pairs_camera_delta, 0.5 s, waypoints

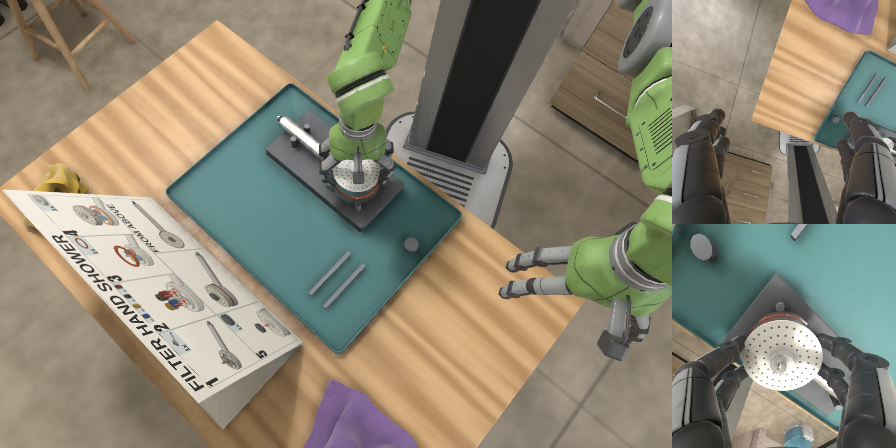R 36 -98 913, 1 38 92, -100 3 0, 73, tips 19 -47 147, 18 43 146, -18 43 146, -18 -47 146. L 286 92 600, 1 38 92, -93 -33 15, 126, tips 18 74 147, 18 -74 147, -18 -74 147, -18 74 147. Base. Camera 887, -1 -38 -92

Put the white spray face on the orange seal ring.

R: position x=+0 y=+0 z=+3 rotation rx=+0.1 ry=+0.4 rz=+0.7 grip=+2 thumb thumb_x=+0 thumb_y=-1 thumb_z=+0 index index_x=+0 index_y=+1 index_z=+0 middle middle_x=+0 middle_y=+1 middle_z=+0 ring ring_x=+0 ring_y=-1 ring_z=+0 | L: position x=+0 y=+0 z=+0 rotation rx=-0.1 ry=+0.0 rz=+0.0 | base forward=+0 left=+0 turn_left=+0.0
